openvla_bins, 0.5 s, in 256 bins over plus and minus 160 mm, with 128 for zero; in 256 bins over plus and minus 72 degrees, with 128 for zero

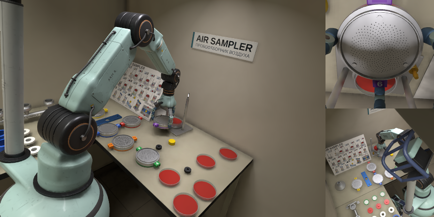R 12 61 1060, -11 90 43, -36 -44 83, 111, tips 0 -64 147, 56 31 147, -54 31 147. Base. Camera 586, 10 -89 -43

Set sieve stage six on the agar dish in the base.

157 116 158 126 144 135 172 128 128 128 128 128 128 128 128 128 128 128 128
